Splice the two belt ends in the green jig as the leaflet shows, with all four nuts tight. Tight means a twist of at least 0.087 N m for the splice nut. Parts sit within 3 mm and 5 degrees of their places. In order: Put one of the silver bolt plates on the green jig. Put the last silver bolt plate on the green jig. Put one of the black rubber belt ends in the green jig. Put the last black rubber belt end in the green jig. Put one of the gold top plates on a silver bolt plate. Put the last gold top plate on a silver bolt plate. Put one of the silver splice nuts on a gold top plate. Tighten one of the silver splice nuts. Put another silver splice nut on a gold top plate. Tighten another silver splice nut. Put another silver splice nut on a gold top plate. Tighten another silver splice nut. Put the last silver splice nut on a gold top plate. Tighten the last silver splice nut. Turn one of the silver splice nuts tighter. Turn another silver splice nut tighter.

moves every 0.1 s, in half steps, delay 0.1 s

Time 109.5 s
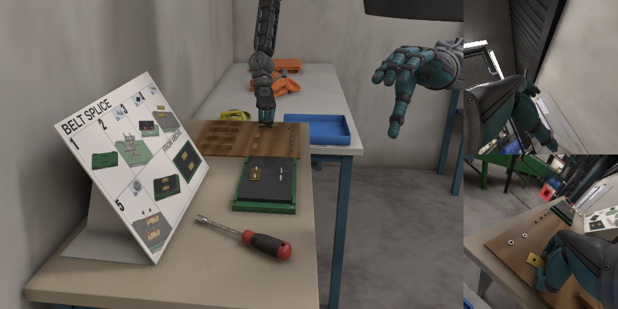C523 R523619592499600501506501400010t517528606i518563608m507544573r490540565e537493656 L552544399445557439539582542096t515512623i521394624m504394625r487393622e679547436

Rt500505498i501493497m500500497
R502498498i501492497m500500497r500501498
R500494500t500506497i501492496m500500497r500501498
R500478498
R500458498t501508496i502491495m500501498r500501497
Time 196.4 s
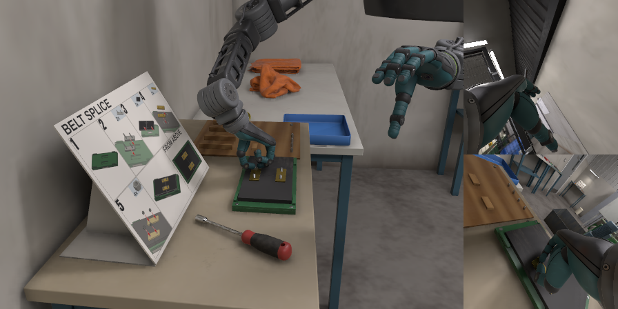C523 R509613490498600491597504523000t518535606i519556608m507543569r490540561e512529563 L552544399445557439539582542096t515512623i521394624m504394625r487393622e679547436

R498502500498618488500
R500502500498616488500m500500497r500501498e498512613
R500502502496610491500
R500502502496602493500
R500502502498588492500m500501499r500501499
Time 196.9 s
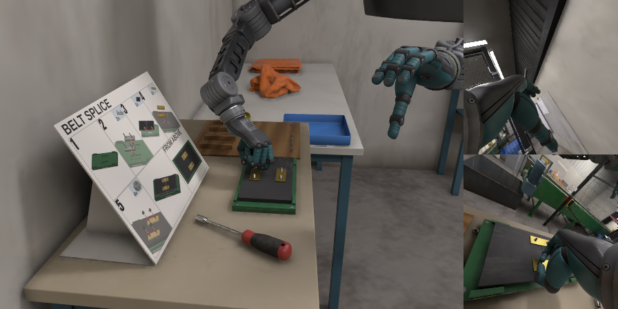C523 R508613490498600491572496431000t517536606i518556608m507543565r490541557e510532589 L552544399445557439539582542096t515512623i521394624m504394625r487393622e679548436

R502502502498574492500
R502502502497566495500e509504537
R502502502497564495500t501507497m500501499r500501499
R504502499499564494500
R504502499499564494500
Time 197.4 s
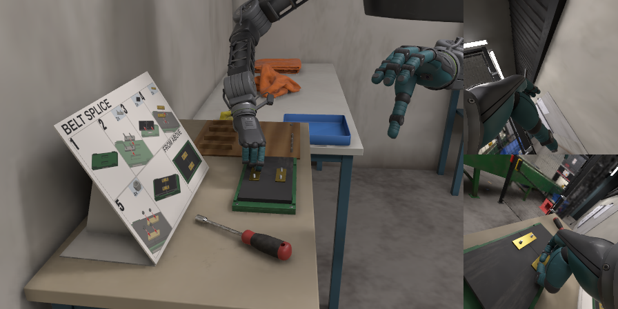C523 R507613491498600491514491401000t517536606i518556608m507545563r490542556e511532602 L552544399445557439539582542096t515512623i521394624m504394625r487393622e679548436

R506502499499566494500
R506502499499578494500
R506502499498594492500
R504502499496610493500
R504502499498616492500
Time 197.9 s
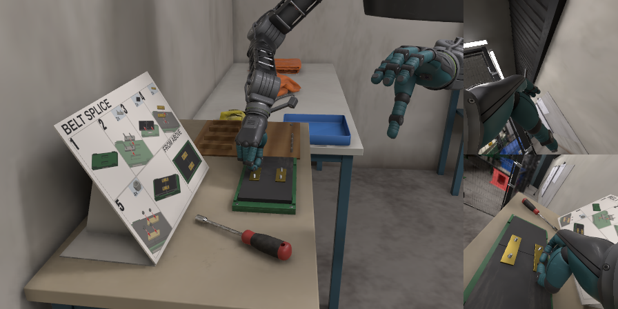C523 R507613492499600491451492413000t517535606i518556608m507545563r490543556e525547606 L551544399445557439539582542096t515512623i521394624m504394625r487393622e679548436

R504502499498618492500
R504502499498620490500
R504502497500620490500e580546392
R504502497500618490500
R504502497501594494500
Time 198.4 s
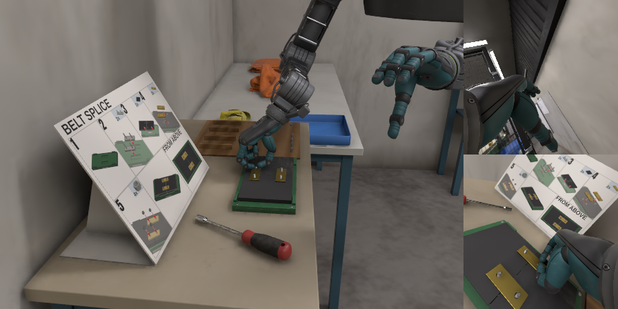C523 R508613493500600490400499496000t517535606i519556608m507545563r490543556e548564590 L552544400445557439539582542096t515512623i521394624m504394625r487393622e679548436

R505502497502552498500
hold
hold
hold
R501500496502496500500t501506498i501494497
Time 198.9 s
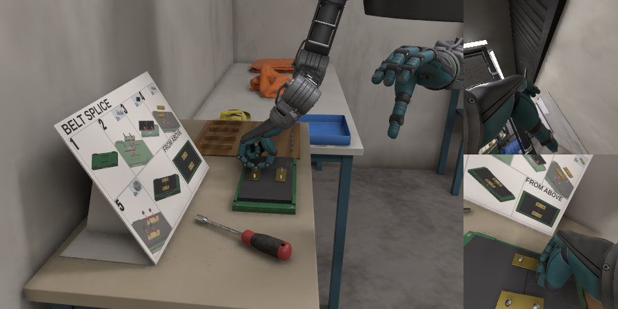C523 R508614493498600491407502538000t517535606i519556608m507545563r490543556e555566577 L552544399445557439539582542096t515512623i521394624m504394625r487393622e679548436

R501498494500488500500t500502499i500498499
R501496494500472502500t500499500i500501500
R501496494501436506500t500496500i499503500e464492562
R499496496502404508500
R498498500502386510500t500499500e428466606
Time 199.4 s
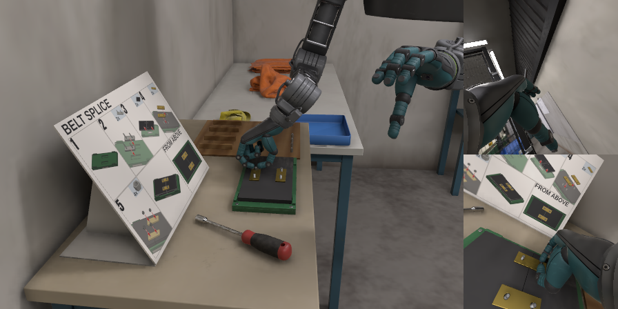C523 R508613492498600491402500518002t517534606i518557608m507545563r490543556e552566582 L552544399445557439539582542096t515512623i521394624m504394625r487393622e679548436

R500498500502382510500i500503500m500499505r500498504
R502500498502380510500m500499506r500499505
R502500498502382508500t501500500m500500506r500499505e409426565
R500500500500388508500m499500506r500499506
R498500500500396508500m499499505r500499505
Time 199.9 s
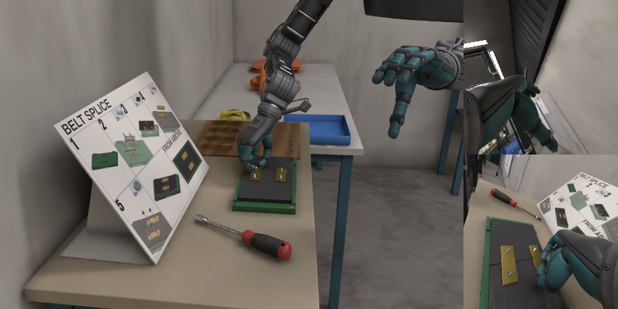C523 R508613491498600492433493427005t517533606i518561608m507544568r490542560e533554604 L552544399445557439539582542096t515512623i521394624m504394625r487393622e679548436

R500500500499408506500m500499504r500499504
R498498498501422504500m500500502
R498498498501432504500e437428472
R498498500501434504500
R498500500501436506500
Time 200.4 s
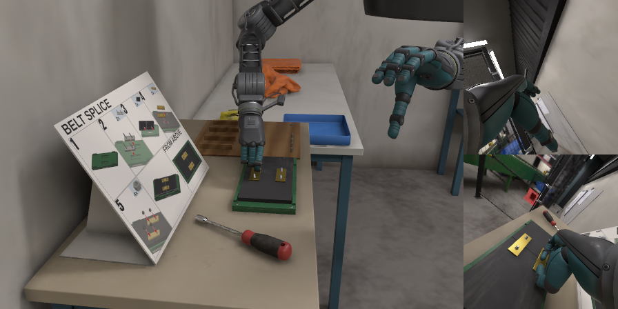C523 R508612490498600491502491400005t518533606i518561608m506543574r490540566e514535604 L552544399445557439539582542096t515512623i521394624m504394625r487393622e679548436

R498500498501434506500
R502500498501434504500
R502498498501426504500
R502500500502410508500
R502498498500394510500
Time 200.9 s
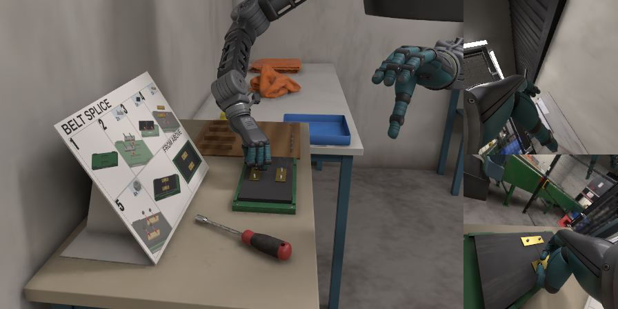C523 R508613490498600491556494418005t518533606i518561608m506544574r490540566e509531594 L552544399445557439539582542096t515512623i521394624m504394625r487393622e679547436

R502498498502386510500e497492394
R502500500502382510500
R500502502504382511500
R502504502504382511500e516480389
R500502502504382511500
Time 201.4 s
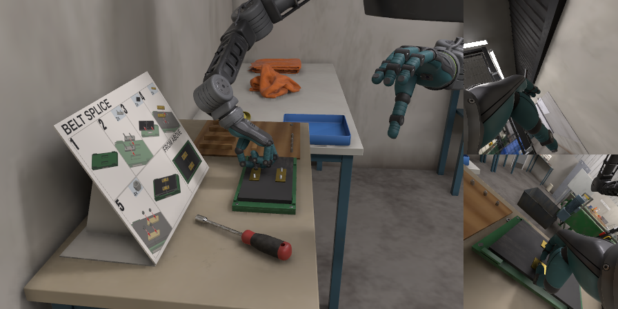C523 R509613490498599489599500489005t518533606i518561608m506544574r490540566e510530570 L552544399445557439539582542096t515512623i521394624m504394625r487393622e679548436

R498502502502400510500
R498502502504440507500
hold
hold
hold
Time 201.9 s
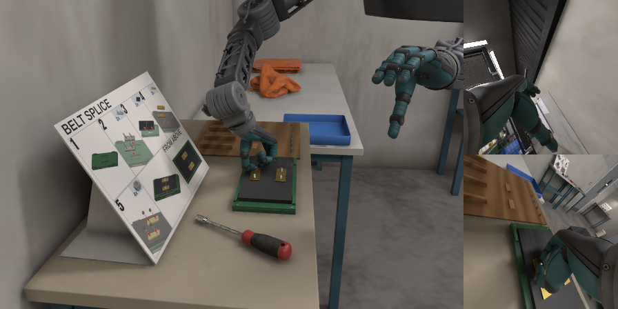C523 R510613491499600490578507562005t518533606i518561608m506544574r490540566e514527555 L552544399445557439539582542096t515512623i521394624m504394625r487393622e679548436

R500500500500502500500t500503500i500496500
Rt500505500i501494500
R500502500500504500500
Rt500498500i501494499
R500502500500504500500i500499499
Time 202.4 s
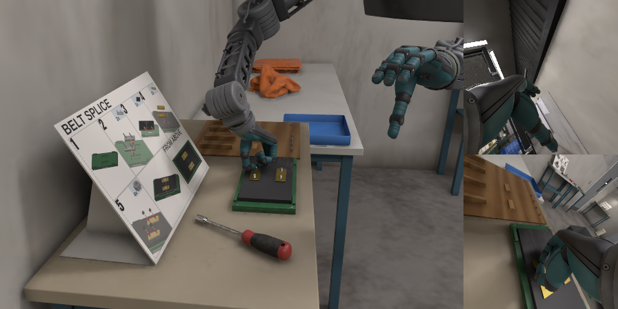C523 R510613491498600491580507560000t518536607i519557609m506544574r490540566e514527555 L552544399445557439539582542096t515512623i521394624m504394625r487393622e679548436

R500502500500504500500t500501498i500496497m500500499r500500499
R498500498500510498500t501506497i501495497m500500497r500500497
R500500498500522498500t501507497i501493496e495496513
R498500498499558496500m500500497r500500497
R498500498498592492500t500507497i501491496m500500497r500500497
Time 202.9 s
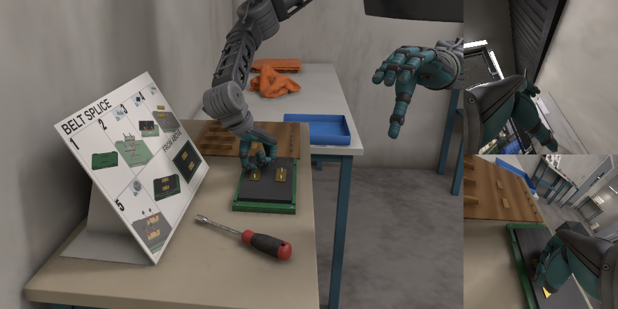C523 R510613491498600491586506550000t518535606i519556608m506544571r490540563e513527556 L552544399445557439539582542096t515512623i521394624m504394625r487393622e679548436

R498500500498612490500m500500497
R498500500498618490500i502491495m500500497r500500497e483518609
R498502500498618488500m500500497
R498502500496618489500m500500497r500501497
R500502500496610491500e501506604
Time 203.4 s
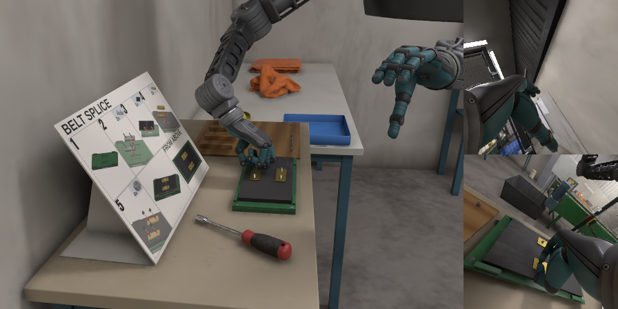C523 R508613490498600491590498457000t518535606i519555609m506544566r490540559e509531578 L552544399445557439539582542096t515512623i521394624m504394625r487393622e679548436

R500502502498604490500m500500497r500501498
R500502502498590490500
R500502502496576493500m500501498r500501499
R502502502497566495500
R502502502499562494500e513508532
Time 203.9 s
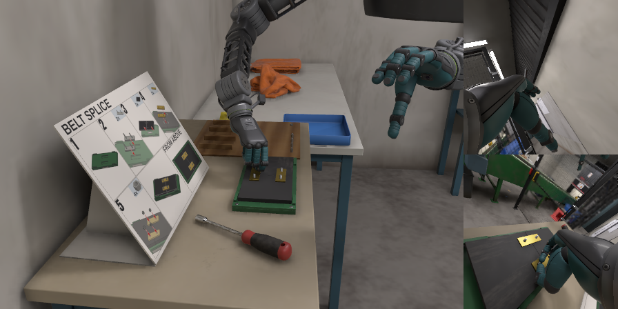C523 R507613490498600491533492406000t518535606i519555609m506544563r490542556e509530597 L552544399445557439539582542096t515512623i521394624m504394625r487393622e679548436

R504502501499562494500
R504502499499564494500
R504502499499564494500
R506502499499570494500
R506502499499586494500
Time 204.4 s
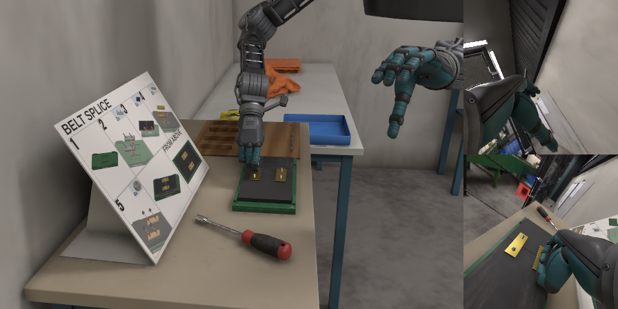C523 R507613491499600491485491402000t517535606i519555609m506545563r490542556e516537605 L552544399445557439539582542096t515512623i521394624m504394625r487393622e679548436

R504502499498604492500
R504502499498614492500
R504502499498618492500
R504502499498620492500
R504502499500620490500e580552400
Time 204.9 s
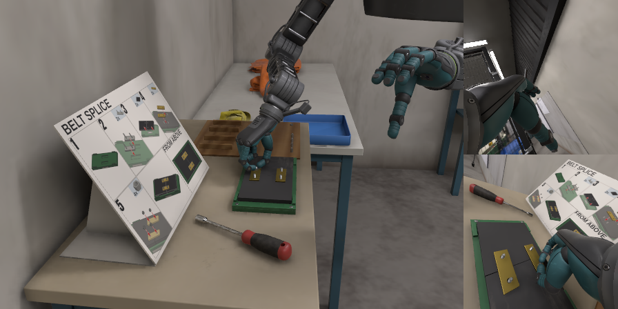C523 R507613492499600490410495458000t517535606i520555608m506545563r490542556e537557601 L552544399445557439539582542096t515512623i521394624m504394625r487393622e679548436

R504502499500618490500
R504502499500608492500
R506502499501570496500
hold
hold
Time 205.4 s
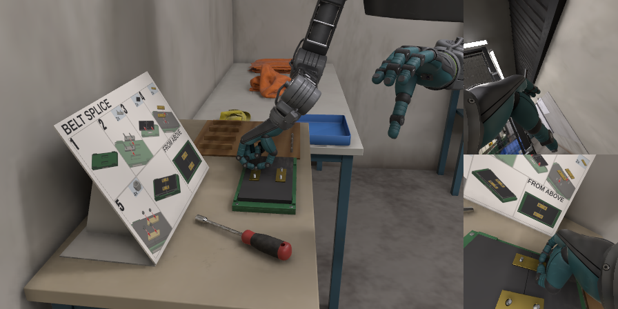C523 R508614493498600490406502535000t516535606i520555608m506545563r490542556e553566578 L552544399445557439539582542096t515512623i521394624m504394625r487393622e679548436

R504502497502500498500t503508497r499501499
hold
Rt503507497i501492495
R504500497502492500500t501503499i500496498
R504498497500480502500t500499500i500501500r501499501
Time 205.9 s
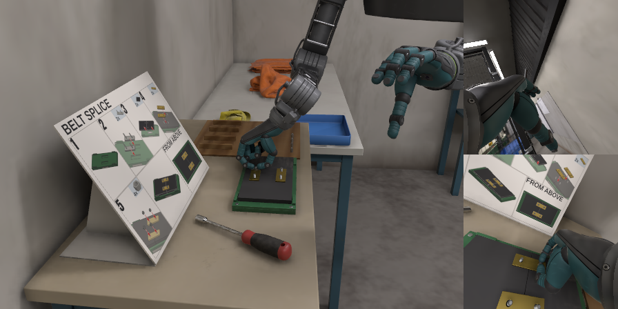C523 R508614493499600491407502537000t517535606i520555608m506545563r489543555e554566577 L552544399445557439539582542096t515512623i521394624m504394625r487393622e679547436

R501498496501452504500t500497500i500502500e471494547
R501498496501418506500t499495501i500504500
R498498500502394508500t500498500
R498498502502386510500i500504500m500499502r500500502e429458602
R500498500502386510500t501502499i499503499m500499506r500499505
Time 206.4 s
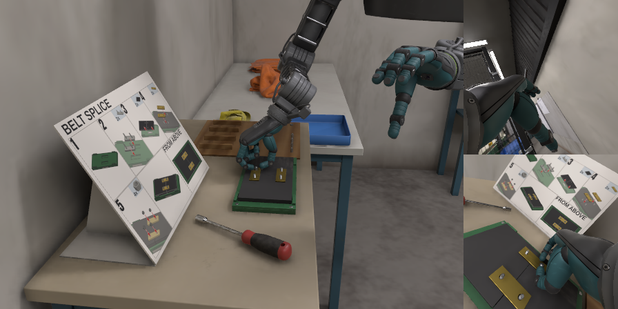C523 R508613492499600491402497478006t516531607i519559608m506545563r490542556e545563591 L552544399445557439539582542096t515512623i521394624m504394625r487393622e679548436

R500498498502386510500r500499505e415432572
R500498498500386508500i499500500m500500506r500499506
R498500498500390508500m500500506r500499505
R498500498499402506500
R498500498501418506500
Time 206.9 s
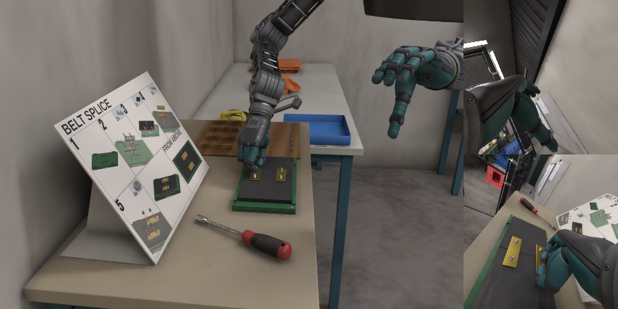C523 R508613491498600491455491411005t517533606i518561608m506543571r490541564e525547606 L552544399445557439539582542096t515512623i521394624m504394625r487393622e679548436

R498500500501430504500m500500501r500500501e432424477
R498500500501436504500m500500501
R496498499498456502500
hold
hold
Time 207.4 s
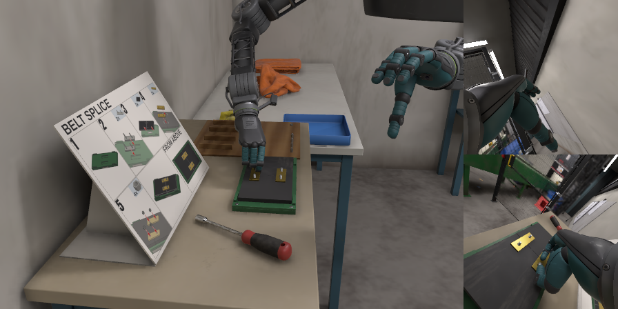C523 R508612490498599490514490401004t517533606i518561608m506543574r490540566e510531601 L552544399445557439539582542096t515512623i521394624m504394625r487393622e679548436

R500500500
hold
R498500500t500505501i500495500
R496502501
R496502503502502502500t500504500i500494499
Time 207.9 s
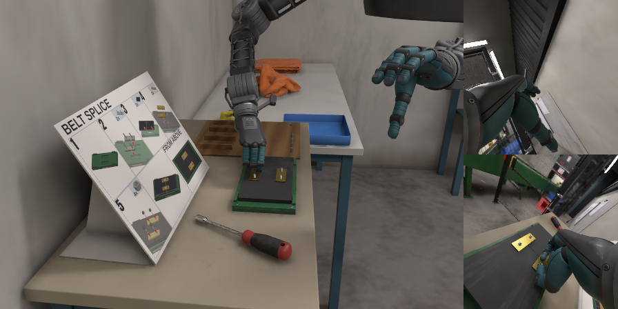C523 R508613490498599490514490402002t517535607i518559608m506543574r490540566e510530601 L552544399445557439539582542096t515512623i521394624m504394625r487393622e679548436

Rt500498499i501494499
R500500498500504500500t500498499i500498499
Rt501502498i501496498m500500499r500500499
R500502502500506498500t501504498i501496497m500500497r500500497
R500502502500512500500t501505498i501494497
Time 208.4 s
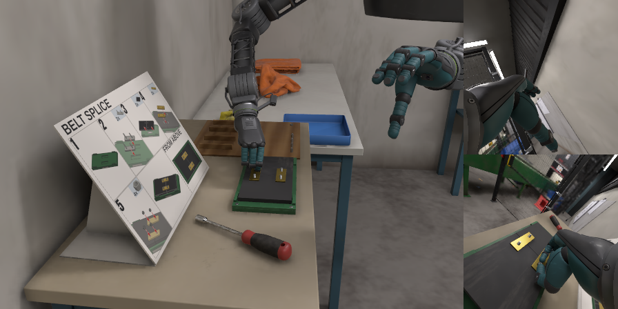C523 R507613490498600490512491401000t517535606i519555608m506543574r490540566e510531601 L552544399445557439539582542096t515512623i521394624m504394625r487393622e679548436

R500502502500524498500t500506497i501493496m500500497r500500497
R502502502501544496500m500500497r500500497
R500502502501560494500t501508497i502492496m500500497
R502502500499572494500t501508496i502491495m500500497r500500497
R502502500499586494500
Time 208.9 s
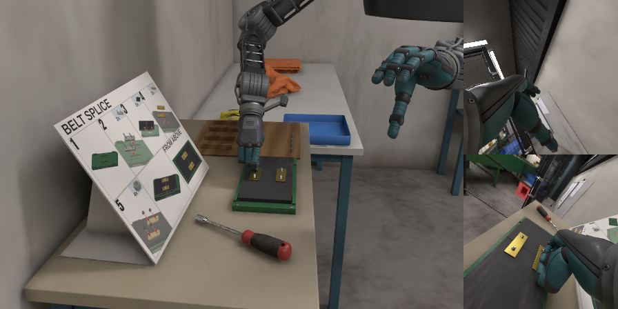C523 R507613491499600491484491402000t517535606i519555608m506543569r490540561e515537605 L552544399445557439539582542096t515512623i521394624m504394625r487393622e679548436

R502502500498604492500m500500497r500501497
R502502500498614490500
R502502500498616490500i501492495m500500497r500501498e585574444
R502502500498616492500
R502502500498616492500m500501498r499501499
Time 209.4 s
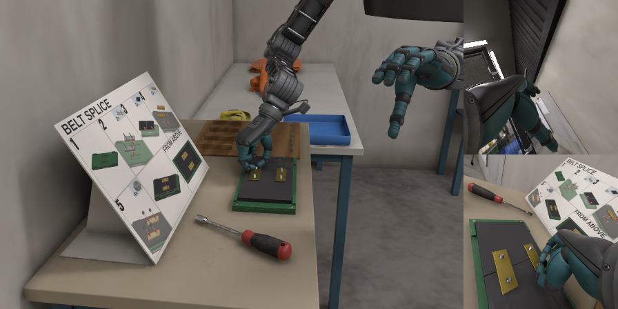C523 R507613492500600491409496458000t517534606i520555608m506544564r490541557e535556601 L552544399445557439539582542096t515512623i521394624m504394625r487393622e679548436

R502502500500616492500e569540394
R502502498500608492500
R502500498501570494500
hold
R502502498502506500500
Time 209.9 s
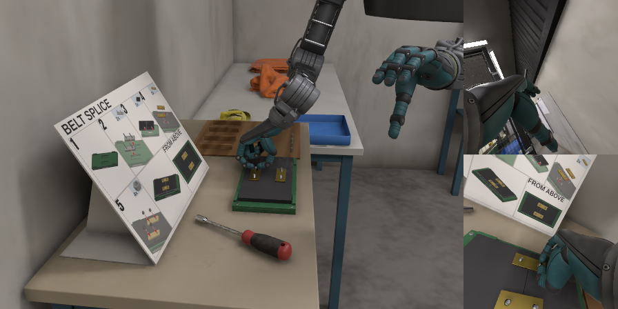C523 R508614493499600490407503536001t515534607i519555608m506544563r489542556e551565579 L552544399445557439539582542096t515512623i521394624m504394625r487393622e679548436

hold
Rt504509495m500501500r500501499
hold
Rt502505498i500496498
Rt499500500i500499500m500499500r500499501
Rt500498500i500502500
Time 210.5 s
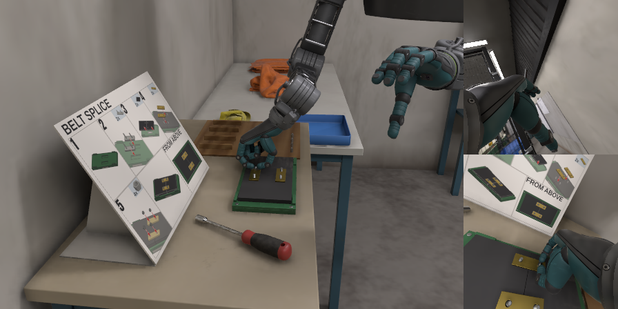C523 R508614493499600491407502538001t515534607i519555608m506545563r489543555e551565577 L552544399445557439539582542096t515512623i521394624m504394625r487393622e679548436

R500500498t500495501i500504500
R500500498t501492500i499510500m500499503r500499502
Rt502497500i499508500m500500506r500499505
Rt502500499m500499508r501499505
Rm500500506r501499506
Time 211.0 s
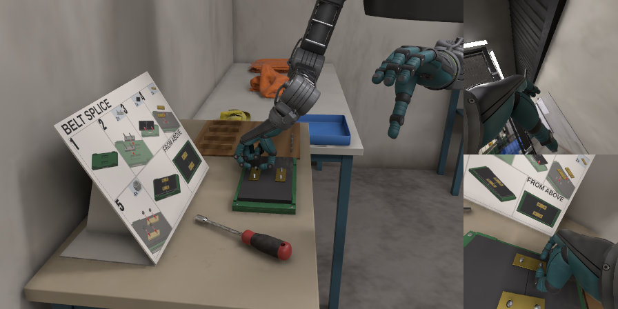C523 R508614493499600491407502537011t516528607i518564608m506544567r489541560e551565577 L552544399445557439539582542096t515512623i521394624m504394625r487393622e679548436

R500498500i499500500m500500505r500499505
R500496500
R500488502m500500502r500500502
R503476505
R508468521
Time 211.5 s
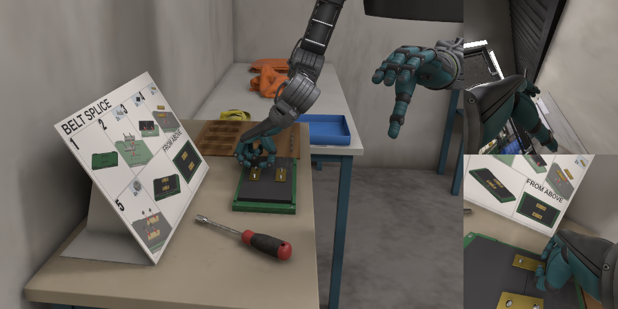C523 R508612493499600491407502537010t517529606i517565608m506543574r490540566e551565577 L552544399445557439539582542096t515512623i521394624m504394625r487393622e679548436

R517466542
R526472568502498500500e503502567
R534480589e508502588
R539488604504500499500e514498601
R543492612
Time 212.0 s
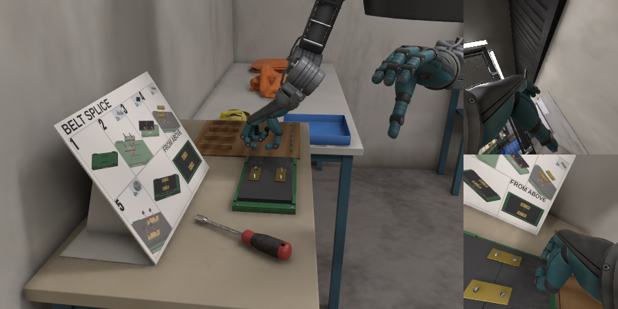C523 R513605508499600492407502537010t517529606i517565608m506543574r490540566e552566590 L552544399445557439539582542096t515512623i521394624m504394625r487393622e679547436

R543492612504500499500
R541494612
R541496612504500499500
R543500614504500499500e518452611
R543502612504500499500e512440610
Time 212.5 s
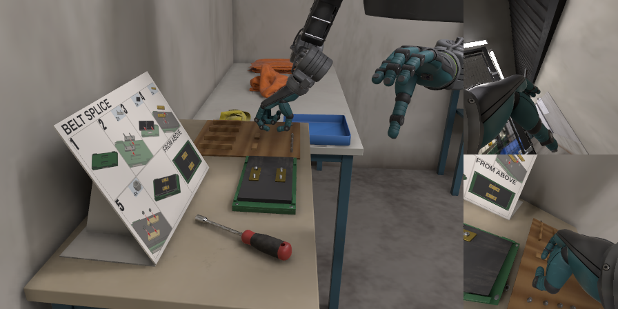C523 R523603533499600494407501537010t517529606i517565608m506543574r490540566e558561618 L552544399445557439539582542096t515512623i521394624m504394625r487393622e679548436

R541502612504500499500
R541504612
R541508612504500499500
R541512612504500499500
R541516612504502499500
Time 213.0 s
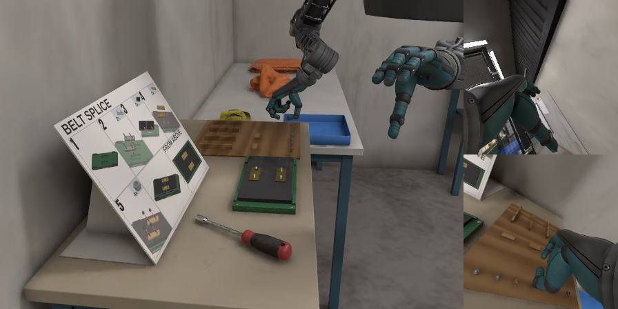C523 R534604565499600497407500536010t517529606i517565608m506543574r490540566e561542645 L552544399445557439539582542096t515512623i521394624m504394625r487393622e679547436

R540516608504502499500e467392558
R536516599
R528512580504500499500
R522510559
R511506535
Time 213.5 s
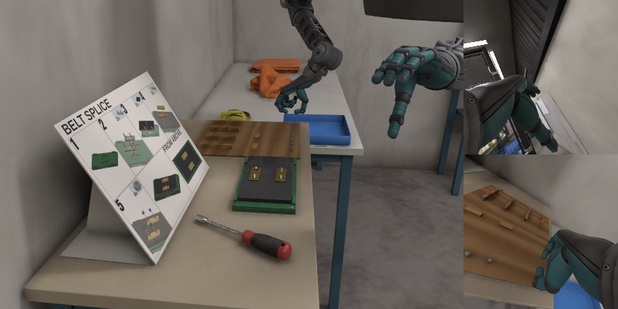C523 R542608589499600499407500536010t517529606i517565608m506543574r490540566e553517658 L552544399445557439539582542096t515512623i521394624m504394625r487393622e679548436

hold
R501500504
hold
hold
R500508500
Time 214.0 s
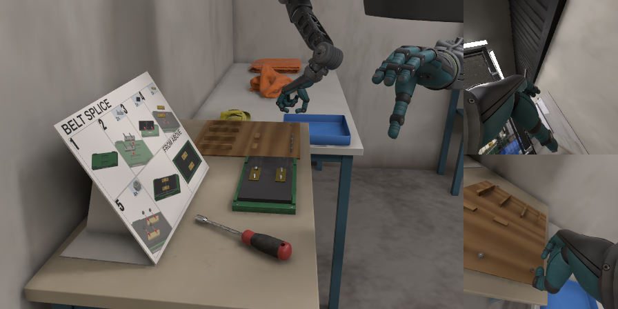C523 R543608592499600500407500537010t517529606i517565608m506543574r490540566e551513659 L552544399445557439539582542096t515512623i521394624m504394625r487393622e679548436

R500520500
R500532502
R498540502
R498540502
R498534500
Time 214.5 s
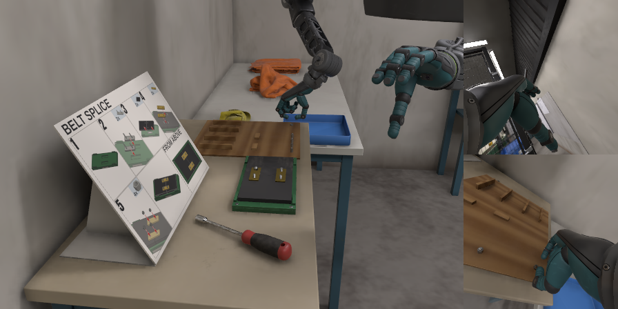C523 R543615593500600500407500537010t517529606i517565608m506543574r490540566e554517659 L552544399445557439539582542096t515512623i521394624m504394625r487393622e679548436

R500524500
R500514500
hold
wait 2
Rt501505500i501494499
Ri501494500
